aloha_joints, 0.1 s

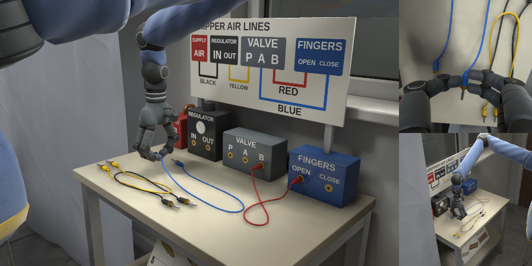R joints 104 25 -118 109 -66 5 11, 705 -75 48, 0 0 -100, -94 33 0, 8, tips 0 -17 158, 15 13 160, -15 14 160. Torso joints 605. Camera -191 -627 447, 87 40 -29, 42 -91 -1
[1.816, 0.444, -2.053, 1.898, -1.150, 0.089, 0.187, 0.05, 0.000, -0.017, 0.158, 0.015, 0.013, 0.160, -0.015, 0.014, 0.160, 0.605]

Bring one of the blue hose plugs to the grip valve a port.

[1.838, 0.512, -2.036, 1.934, -1.182, 0.099, 0.308, 0.00, 0.000, -0.010, 0.155, 0.015, 0.008, 0.158, -0.015, 0.009, 0.157, 0.605]
